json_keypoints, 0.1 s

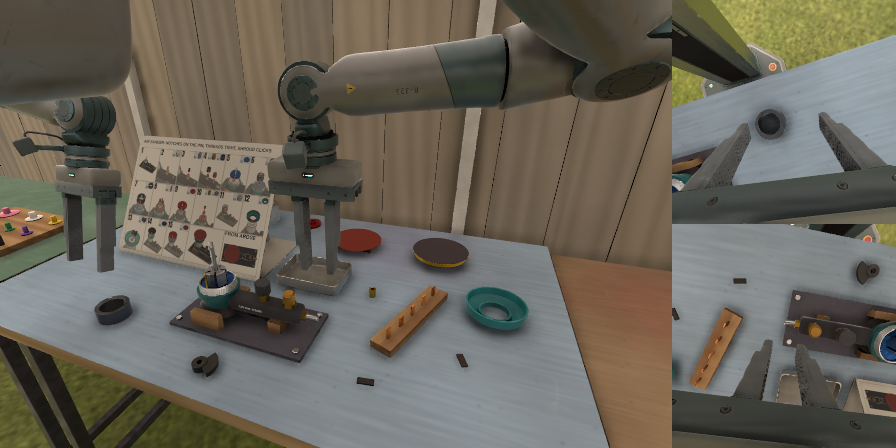R 334 -159 138, 0 0 -100, -5 100 0, 32. L 237 259 112, -30 -2 -95, 13 99 -6, 95. Base. Camera -105 -379 431, 83 36 -42, 39 -92 -2
{"right": {"points": [334.2, -159.1, 257.9, 335.3, -185.5, 138.0, 332.6, -133.1, 137.9]}, "left": {"points": [272.5, 261.7, 226.4, 243.9, 316.2, 108.4, 229.4, 202.2, 115.5]}, "base": [0.0, 0.0, 0.000]}

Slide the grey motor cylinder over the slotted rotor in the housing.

{"right": {"points": [337.4, -182.7, 250.4, 336.8, -209.5, 130.3, 337.8, -155.6, 130.4]}, "left": {"points": [264.8, 251.9, 221.2, 254.3, 305.9, 100.4, 215.8, 199.8, 109.4]}}
